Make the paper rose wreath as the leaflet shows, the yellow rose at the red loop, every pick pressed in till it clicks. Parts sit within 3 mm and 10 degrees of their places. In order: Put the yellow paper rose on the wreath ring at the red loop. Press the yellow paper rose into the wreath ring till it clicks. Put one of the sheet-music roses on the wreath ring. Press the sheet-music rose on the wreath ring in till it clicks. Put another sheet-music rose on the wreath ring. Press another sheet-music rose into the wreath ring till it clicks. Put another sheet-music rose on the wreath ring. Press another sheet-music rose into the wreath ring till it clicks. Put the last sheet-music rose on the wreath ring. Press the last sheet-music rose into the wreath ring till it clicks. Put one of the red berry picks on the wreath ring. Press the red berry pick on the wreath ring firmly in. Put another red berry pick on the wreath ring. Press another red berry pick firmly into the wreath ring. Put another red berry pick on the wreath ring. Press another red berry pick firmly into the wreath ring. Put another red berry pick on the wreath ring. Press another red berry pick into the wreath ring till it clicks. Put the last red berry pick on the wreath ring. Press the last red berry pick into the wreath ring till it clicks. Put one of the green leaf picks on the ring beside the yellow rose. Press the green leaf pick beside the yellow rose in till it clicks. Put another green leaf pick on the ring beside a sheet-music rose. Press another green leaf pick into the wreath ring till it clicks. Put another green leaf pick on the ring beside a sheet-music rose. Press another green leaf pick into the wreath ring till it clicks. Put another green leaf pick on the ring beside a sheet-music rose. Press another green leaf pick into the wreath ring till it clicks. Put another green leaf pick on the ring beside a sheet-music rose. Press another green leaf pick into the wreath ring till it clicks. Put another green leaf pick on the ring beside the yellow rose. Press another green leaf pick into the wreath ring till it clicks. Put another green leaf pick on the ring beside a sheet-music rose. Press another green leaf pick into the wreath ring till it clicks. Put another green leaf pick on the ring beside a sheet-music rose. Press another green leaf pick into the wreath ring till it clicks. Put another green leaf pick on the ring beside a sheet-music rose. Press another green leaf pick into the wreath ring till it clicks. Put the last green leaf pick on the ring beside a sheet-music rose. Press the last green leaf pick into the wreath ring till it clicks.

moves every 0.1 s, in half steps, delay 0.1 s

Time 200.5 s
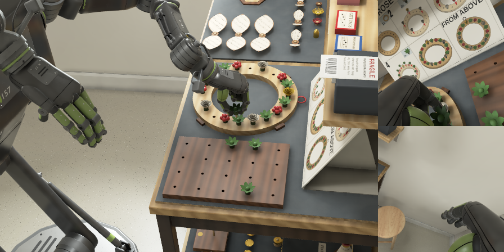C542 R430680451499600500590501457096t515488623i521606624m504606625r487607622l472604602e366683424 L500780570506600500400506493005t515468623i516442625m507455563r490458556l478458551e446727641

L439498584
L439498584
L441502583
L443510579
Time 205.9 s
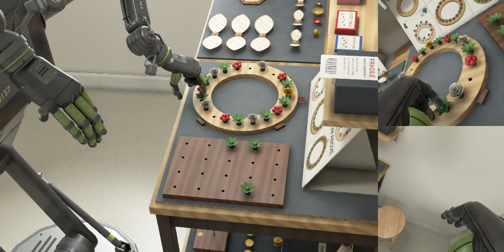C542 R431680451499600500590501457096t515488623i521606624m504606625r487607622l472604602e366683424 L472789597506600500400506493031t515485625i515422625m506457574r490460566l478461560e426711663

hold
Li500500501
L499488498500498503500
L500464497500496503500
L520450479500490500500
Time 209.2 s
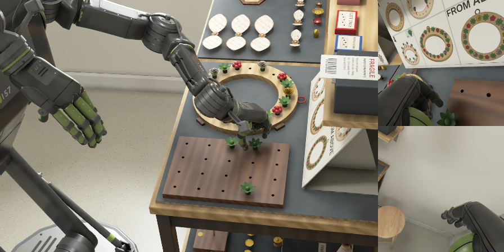C542 R430680451499600500590501457096t515488623i521606624m504606625r487607622l472604602e366683424 L514791547504600503417505444031t515485625i515422626m506457574r490460566l478461560e456738600

L498512501
hold
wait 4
L497496502
hold
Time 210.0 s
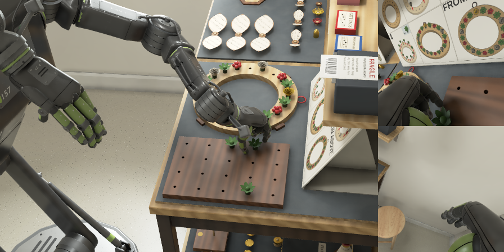C542 R430680451499600500590501457096t515488623i521606624m504606625r487607622l472604602e366683424 L515793547504600503417505444031t515485625i515422626m506457574r490460566l478461560e455739600

hold
L498498501
hold
Lt500494500i500507500
Lt500488500i500513500
Lt500488500i500513500
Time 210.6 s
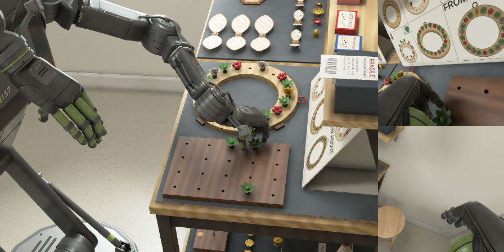C542 R430680451499600500590501457096t515488623i521606624m504606625r487607622l472604602e366683424 L514793547504600503417505444026t515483625i515425626m506457574r490460566l478461560e455739600

Lt499489500i500512500
Lt499491500
Lt500496500
L498496501t500499499i500505499
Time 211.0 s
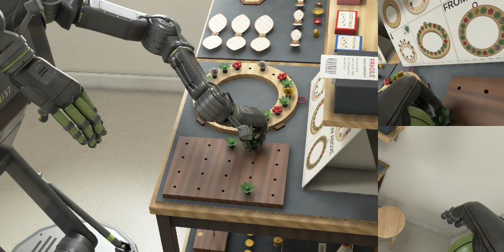C542 R430680451499600500590501457096t515488623i521606624m504606625r487607622l472604602e366683424 L514793547504600503417505444008t514470625i516437626m507457574r490460566l478461560e455739600

L498482501t501496498i501509497m500500499r500500499l501499499
L500462503t501492497i501512496m500500497r500500497l501499497
L502440513t501490497m500500497
L505430528m500500497r500500497
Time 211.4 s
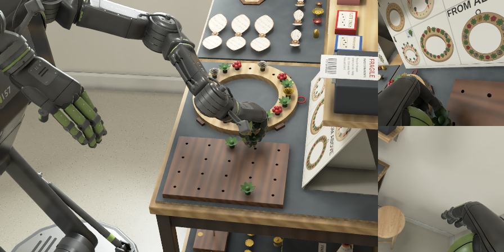C542 R430680451499600500590501457096t515488623i521606624m504606625r487607622l472604602e366683424 L514788547504600503417505444006t515470624i516442625m507457572r490460564l479460558e456737600

L512448560m500500497r500500497l501499498
L521478586t501491498m500500497l501499498e496480568
L525494599m500500497r500500497l501499498e491482575
L525498599m500500497r500500497l500500498e486486571
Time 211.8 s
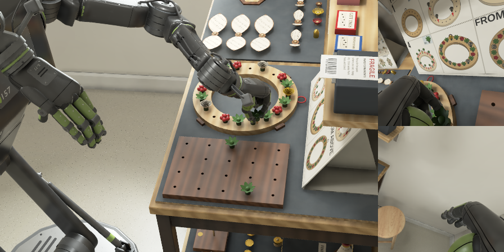C542 R430680451499600500591501457096t515488623i521606624m504606625r487607622l472604602e366683424 L518779562505600503417506444005t515470624i516442625m507457569r491460561l479460555e457733611

L523500599e482486569
L522498599m500500497r499499497l500500498
L523496599
L523498599
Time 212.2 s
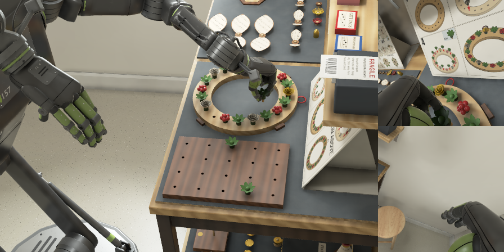C542 R430680451499600500590501457096t515488623i521606624m504606625r487607622l472604602e366683424 L524780583504600503417505444005t515470624i516442625m507456566r490459558l479459553e453729627

L523498596t502491498m500499498r500499499l500499498
L524498598
L523498599
L523500596t501491498r500498499e481480535
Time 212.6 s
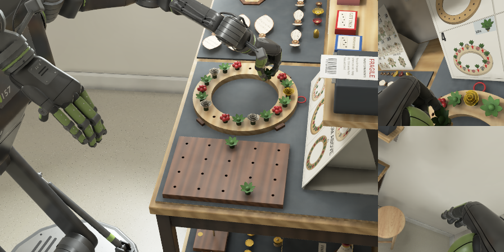C542 R431680451499600500590501457096t515488623i521606624m504606625r487607622l472604602e366683424 L530780608504600503417505444006t516470624i516442625m507455563r490458556l478458551e446725640

L521510590e485482527
L518520578
L509532548
L501536519
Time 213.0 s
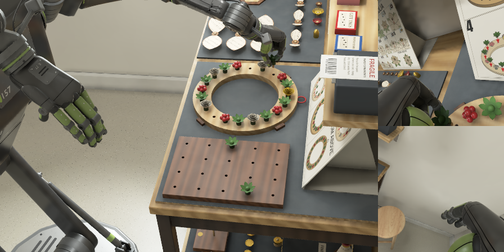C542 R431680451499600500590501457096t515488623i521606624m504606625r487607622l472604602e366683424 L534783623504600503417505444006t516470624i516442625m507455563r490457556l478458551e444723645

L497524500
hold
hold
L497496500
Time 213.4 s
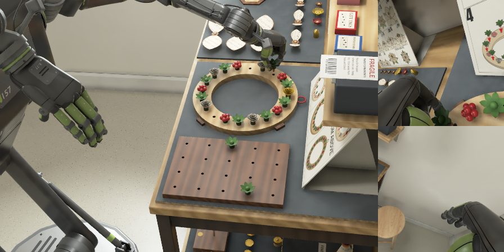C542 R431680451499600500590501457096t515488623i521606624m504606625r487607622l472604602e366683424 L534788624504600503417505444006t516470624i516442625m507455563r490457556l478458551e444725644

hold
hold
L498496497
hold
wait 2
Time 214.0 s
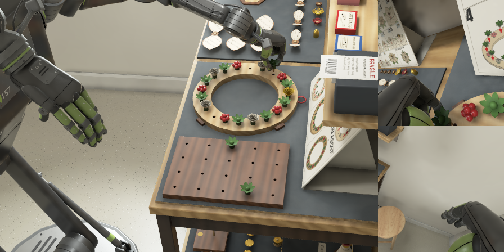C542 R431680451499600500590501457096t515488623i521606624m504606625r487607622l472604602e366683424 L534788624504600503417505444006t516470624i516442625m507455563r490457556l478458551e444725644

L497504502
L497512502
L497514502
L497512500
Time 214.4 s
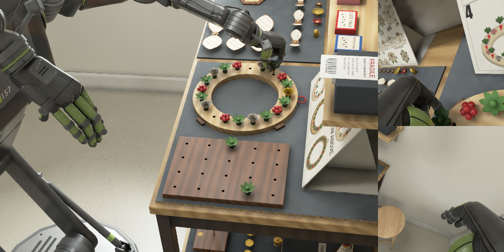C542 R431680451499600500590501457096t515488623i521606624m504606625r487607622l472604602e366683424 L534790624504600503417505444006t516470624i516442625m507455563r490457556l478458551e444725644

L497506500
L497502500
hold
L497500500
